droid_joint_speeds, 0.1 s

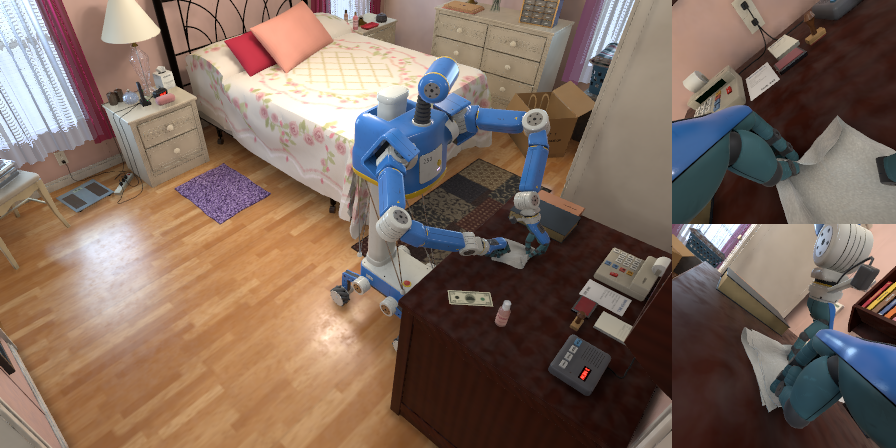R joints 61 64 -85 108 97 -3 -23, 541 -58 844, 21 38 -90, 43 79 44, 0, tips 21 44 80, 19 40 121, 6 44 75. L joints 100 37 -115 93 63 -44 102, 623 32 853, -8 -12 -99, -99 -8 9, 0, tips 15 -37 124, 22 -50 125, 4 -52 125. Torso joints 574. Base. Camera 1011 -1387 2121, -55 51 -66, 69 72 -2

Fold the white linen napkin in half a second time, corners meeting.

[0.00, 0.00, 0.00, 0.00, 0.00, 0.00, 0.00, 1.00, 0.000, 0.000, 0.000, 0.000, 0.000, 0.000, 0.000, 0.000, 0.000, 0.00, 0.00, 0.00, 0.00, 0.00, 0.00, 0.00, 0.77, -0.001, 0.051, 0.006, -0.012, -0.042, -0.008, -0.002, -0.025, -0.001, 0.000, 0.000, 0.000, 0.00]
